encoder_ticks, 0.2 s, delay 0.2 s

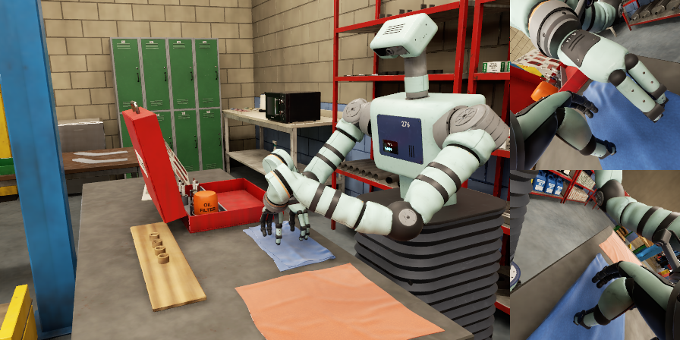R joints 44 14 -25 99 94 -113 0, 445 1 26, -1 0 -100, 0 100 0, 56, tips 13 5 105, 18 74 105, 4 73 105. L joints 55 14 -24 78 95 -106 -14, 522 1 26, 0 0 -100, 0 100 0, 56, tips 12 -5 105, 18 -73 105, 3 -74 105. Torso joints 230. Base. Camera 937 947 448, -35 -91 -22, -93 37 -3
2546,2203,1764,3169,3121,760,2049,56,13,5,105,18,74,105,4,73,105,2671,2202,1780,2930,3127,844,1893,56,12,-5,105,18,-73,105,3,-74,105,230,0,0,2048

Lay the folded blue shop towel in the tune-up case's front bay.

2536,2200,1762,3161,3104,776,2028,56,13,5,105,18,74,105,4,73,105,2661,2200,1776,2923,3114,859,1875,56,12,-6,105,18,-73,105,3,-74,105,230,0,0,2048
